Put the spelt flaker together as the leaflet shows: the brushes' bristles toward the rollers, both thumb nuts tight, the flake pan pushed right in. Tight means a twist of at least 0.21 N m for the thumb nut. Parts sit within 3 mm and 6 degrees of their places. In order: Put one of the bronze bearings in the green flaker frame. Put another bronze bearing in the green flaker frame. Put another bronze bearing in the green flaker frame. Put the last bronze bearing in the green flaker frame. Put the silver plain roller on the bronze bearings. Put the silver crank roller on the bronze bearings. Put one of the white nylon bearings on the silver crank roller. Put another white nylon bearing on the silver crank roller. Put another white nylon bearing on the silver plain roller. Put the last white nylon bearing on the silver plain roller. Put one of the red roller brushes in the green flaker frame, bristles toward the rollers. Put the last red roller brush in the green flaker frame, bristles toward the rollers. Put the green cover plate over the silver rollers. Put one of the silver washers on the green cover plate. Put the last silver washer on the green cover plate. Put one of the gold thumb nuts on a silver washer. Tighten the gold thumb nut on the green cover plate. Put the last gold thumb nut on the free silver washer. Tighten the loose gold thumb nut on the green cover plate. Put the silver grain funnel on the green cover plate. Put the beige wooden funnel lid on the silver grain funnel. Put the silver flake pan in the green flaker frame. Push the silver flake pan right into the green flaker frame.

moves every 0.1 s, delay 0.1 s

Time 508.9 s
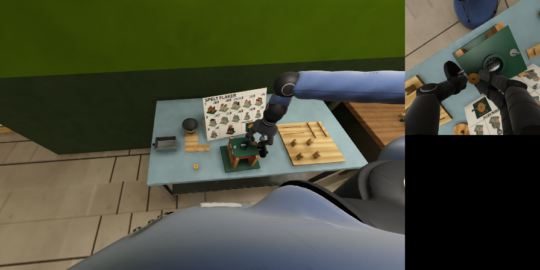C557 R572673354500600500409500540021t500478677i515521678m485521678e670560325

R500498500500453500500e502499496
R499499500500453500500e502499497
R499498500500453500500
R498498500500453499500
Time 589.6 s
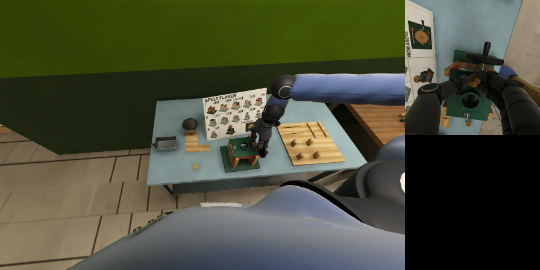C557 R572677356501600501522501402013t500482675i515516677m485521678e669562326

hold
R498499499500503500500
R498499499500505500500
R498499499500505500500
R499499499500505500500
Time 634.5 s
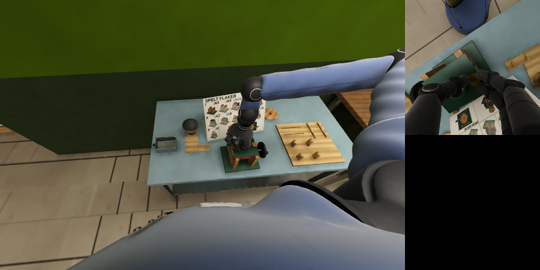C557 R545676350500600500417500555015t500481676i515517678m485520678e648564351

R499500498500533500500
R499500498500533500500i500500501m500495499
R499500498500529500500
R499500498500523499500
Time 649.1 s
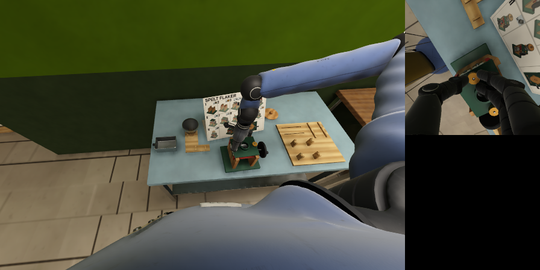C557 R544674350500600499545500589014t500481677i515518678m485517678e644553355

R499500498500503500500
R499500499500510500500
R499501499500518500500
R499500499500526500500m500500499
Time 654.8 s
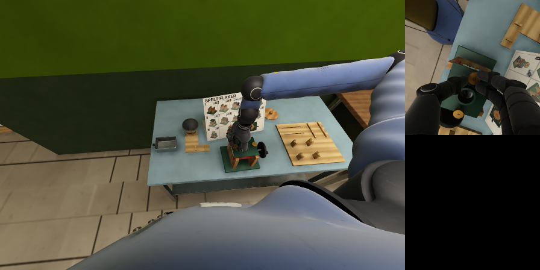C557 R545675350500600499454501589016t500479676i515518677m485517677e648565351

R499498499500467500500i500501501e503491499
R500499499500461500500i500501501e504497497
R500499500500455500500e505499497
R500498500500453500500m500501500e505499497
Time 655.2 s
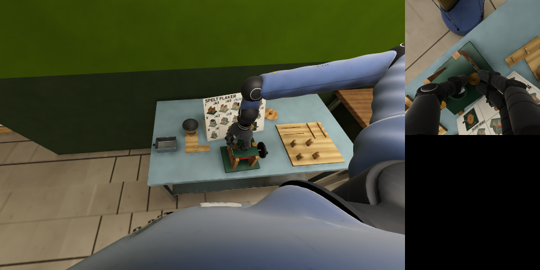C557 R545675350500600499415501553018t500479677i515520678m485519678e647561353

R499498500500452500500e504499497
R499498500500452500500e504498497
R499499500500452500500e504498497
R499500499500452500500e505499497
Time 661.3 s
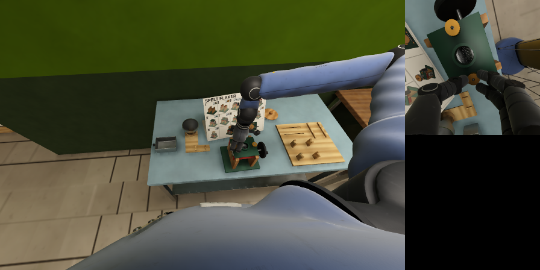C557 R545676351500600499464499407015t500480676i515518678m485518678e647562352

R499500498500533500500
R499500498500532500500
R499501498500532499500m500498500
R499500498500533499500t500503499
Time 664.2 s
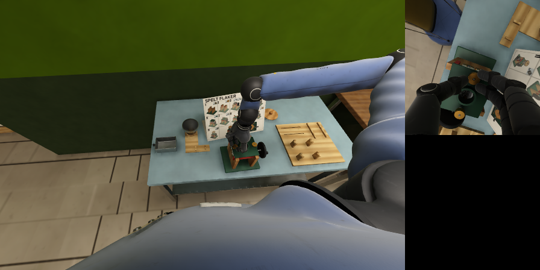C557 R544676350500600500457500590016t500480676i515520678m485517677e647564352

R500497500500463500500m500503501e503494498
R500498500500458500500e504498497
R500499500500454500500e504499497
R499499500500453500500e504499497
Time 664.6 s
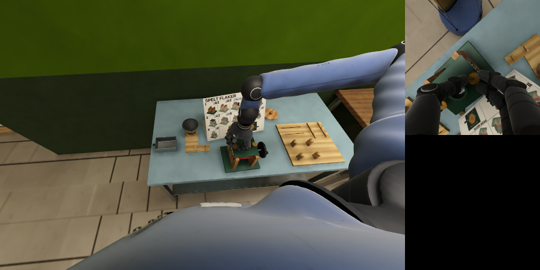C557 R545675351500600500417500556018t500479677i515520678m485519678e647559353

R499499499500452500500e503499497
R499498500500453500500e503498497
R499499500500453500500e503499497
R498499500500452500500e503499498
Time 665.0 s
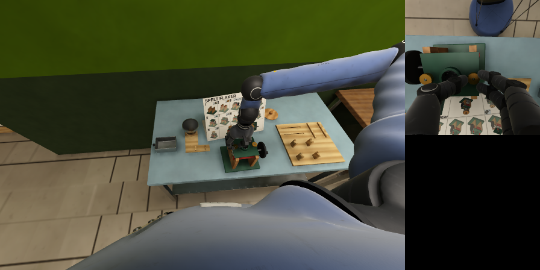C557 R545675351500600500401500488018t500479677i515520678m485520678e646559353

R498499499500452500500e503499498
R498499499500453500500e503499498
R498498499500453500500e503499498
R498499499500452500500e503500498
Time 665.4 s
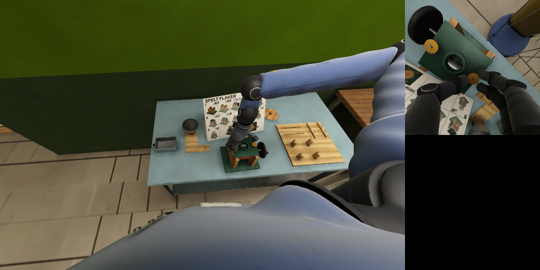C557 R545676351500600499433500426018t500479677i515520678m485520678e646558354

R498499499500453500500e503499498
R498499499500453500500e503499498
R498498499500452500500e503499498
R498499499500452500500e503498499
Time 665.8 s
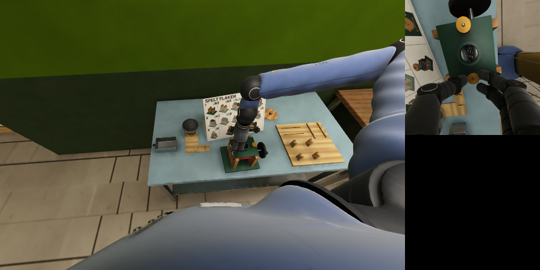C557 R544676351500600499497499400018t500479677i515520678m485520678e645558354

R498499498500453501500e503497497
R498498498500453501500e503497497
R498498498500453500500
R498499497500452500500
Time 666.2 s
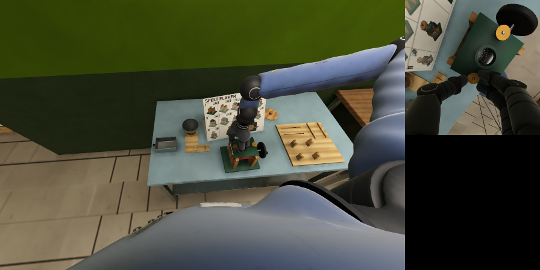C557 R544675351500600499564499423018t500479677i515520678m485520678e645557355

R499498498500452500500
R500499498500453500500e504498497
R499499497500453501500t500502500i500499500m500499500e504496496
R499499497500453501500t500505498i500496499m500497499e504498496
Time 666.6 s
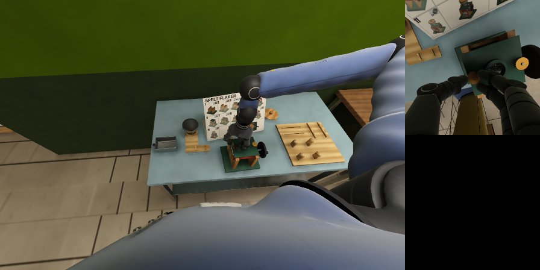C557 R544675351501600499599499483018t500479677i515520678m485520678e644556355

R500499498500452500500t500502500i500499500m500499500e504499497
R500499498500452500500t500504499i500497499m500497499e504500497
R499498498500454500500t500503499i500497499m500497499e504499497
R499499497500457500500t500499500i500499500m500500501e504500497
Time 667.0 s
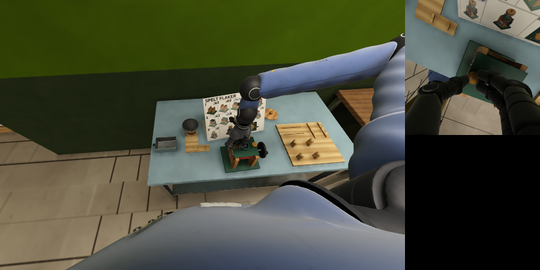C557 R544675351500600499585500552013t500482676i515518678m485518678e644555355

R499498498500461500500t500497501m500501501e505498497
R500500498500470500500i500501501e505501496
R500499499500480500500e505500496
R499499499500490500500e505500497
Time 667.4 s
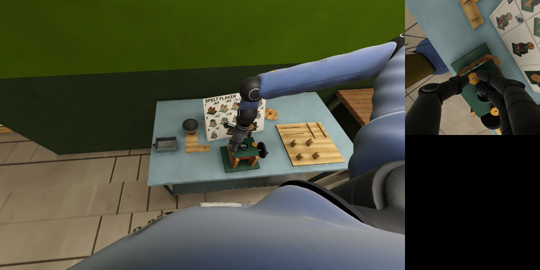C557 R544676350500600499544500590014t500481676i515517678m485518678e644555356

Re505499497
R499499498
R499499498500500500500
hold
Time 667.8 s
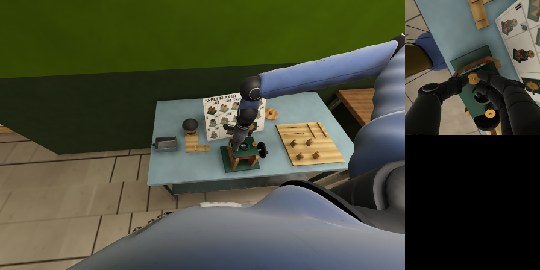C557 R544675350500600500535500594014t500481677i515518678m485518678e644555356

hold
hold
R499499499
R500500499500502500500
R499500499500509500500
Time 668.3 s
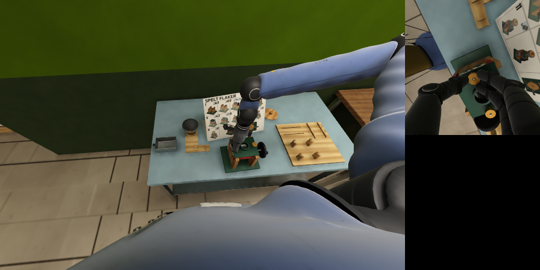C557 R544676350500600499535500594014t500481677i515518678m485518678e644555355

R499500499500516500500
R499500499500524500500
R499500499500530500500
R498500499500533499500
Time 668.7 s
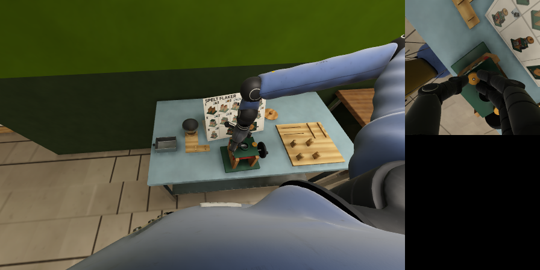C557 R544676350500600499560501580015t500481677i515518678m485518678e645556355

R498500499500533499500m500499500
R499500499501533500500t500501500
R499500499501533500500
R499500499500533500500
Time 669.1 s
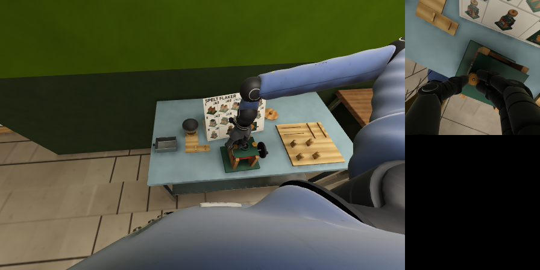C557 R544676350500600500591500541015t500480677i515517678m485518678e645558355

R499500499500532499500
R499500499500532499500m500498499
R499500499500533500500
R499500499500533500500
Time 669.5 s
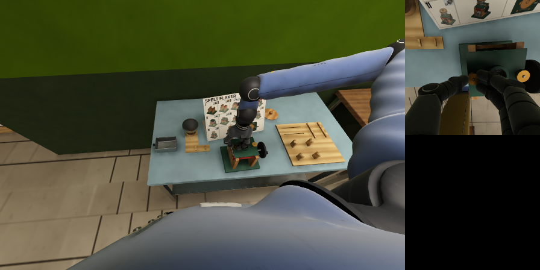C557 R544676351500600499600500493015t500480677i515518678m485518678e645559355

R499500499500533500500
R499500499500533500500
R500500499500533500500
R500500499500533499500t500502499m500498500
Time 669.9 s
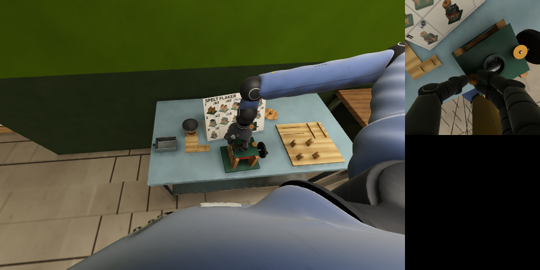C557 R544676351500600499585500447015t500480677i515518678m485518678e646561354

R499500499500532499500
R499500499500532500500
R500500499500533500500
R500500499500533499500
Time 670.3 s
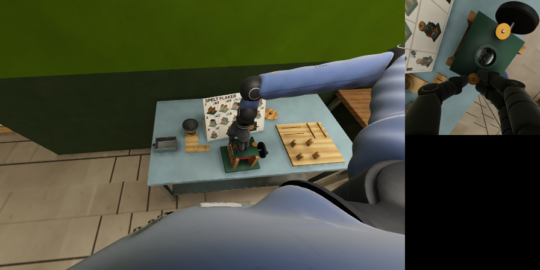C557 R544676351500600499549499413015t500480677i515518678m485517678e646562353

R500500499501533499500
R500500499501533500500i500499500
R500500499500533500500
R501500499500532500500
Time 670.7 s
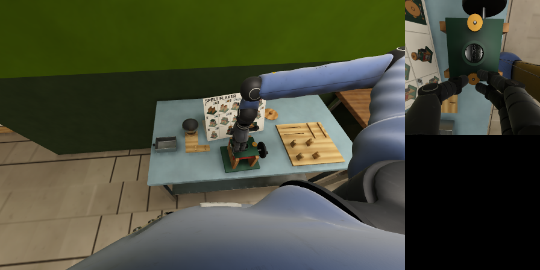C557 R544676351500600500501500400015t500480677i515518678m485517678e647563352

R501501499500532499500t500503500
R500500498500533499500
R500500498500533500500
R500500498500533500500t500503499
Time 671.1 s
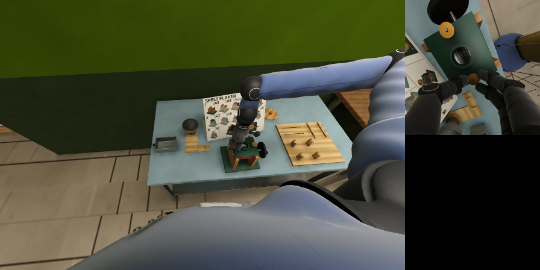C557 R545676351500600499454499411015t500480677i515518678m485517678e647565352

R500500498500533500500
R500501498500533499500
R500500498500532499500m500499499
R499500498500532500500
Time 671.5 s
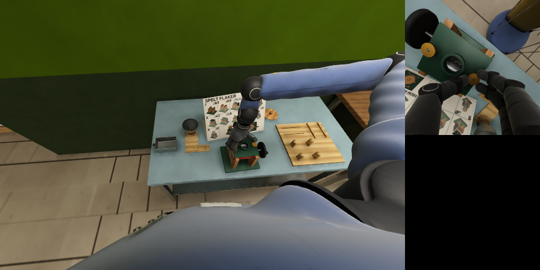C557 R545676351500600499418500443015t500481677i515518678m485518678e648566351

R500500497500533500500
R500500497500533500500
R499501498500533499500t500503499
R499500498500533499500
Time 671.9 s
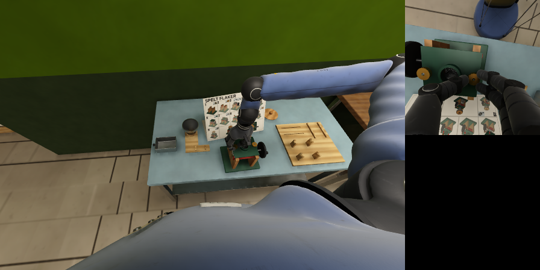C557 R545676351500600499401500489015t500481677i515518678m485518678e648567350

R499500498500532500500
R499500497500532500500i500498499m500498500
R499500497500533500500
R498501498500533500500
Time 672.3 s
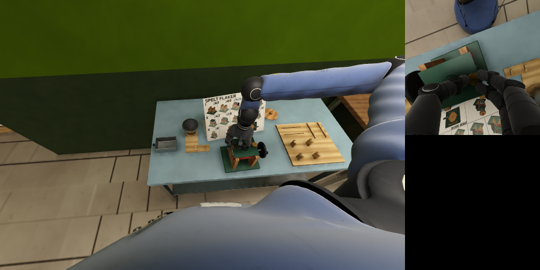C557 R545676351500600499407500537015t500481677i515518678m485518678e648569350

R498500498500533499500
R498500498500533499500
R498500498501533500500t500502499i500498500
R499500498501532500500
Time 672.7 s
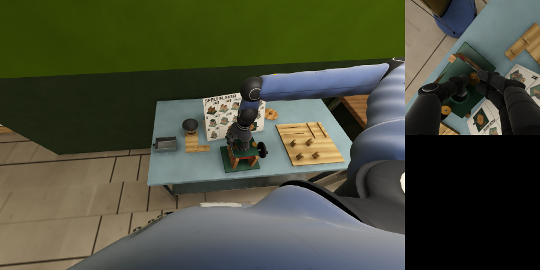C557 R545676350500600499437501577014t500481677i515518678m485518678e648570350

R499500498500527500500m500497499
R499500498500521500500
R499500499500512500500
hold
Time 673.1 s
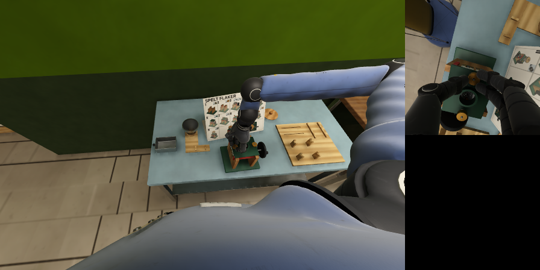C557 R545676350500600500469500595014t500481676i515518678m485518678e649571349

hold
R499498498t500501500i500500499m500499500e502494499
R499496498500498500500t500500499e501489501
R499495499500492500500i500501500m500500499e501485502
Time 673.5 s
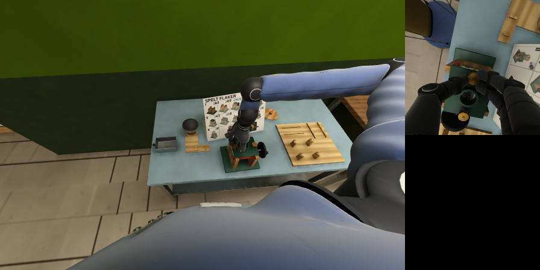C557 R545676350500600500470500595014t500481676i515518678m485518678e648570349

R499495499500484500500t500499500i500501500e501480503
R499495499500475500500t500498501m500502500e501480503
R500497499500469500500i500501500e502489499
R500499499500463500500e504496497
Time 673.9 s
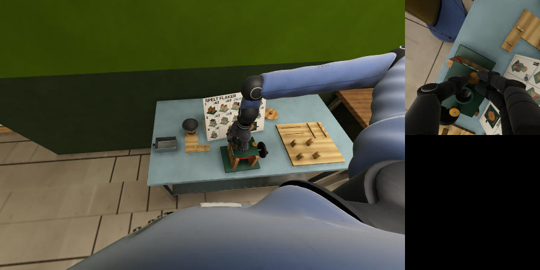C557 R545674350500600500444500583016t500480676i515519678m485518677e647562352

R500499500500456500500e504498497
R500499500500453500500e503499497
R500498499500453500500e504498496
R499499499500453500500e503499497
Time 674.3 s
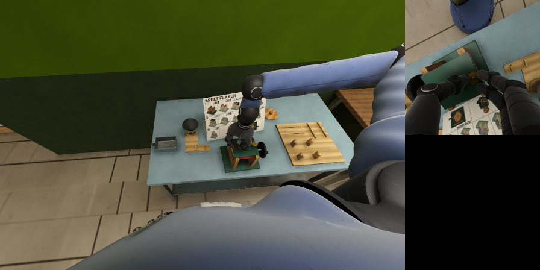C557 R545674351500600500405500532017t500479677i515519678m485519678e647561352

R499499499500452500500e503499497
R499499500500453500500e503499497
R499498500500453500500e503499497
R498499500500453500500e503500498
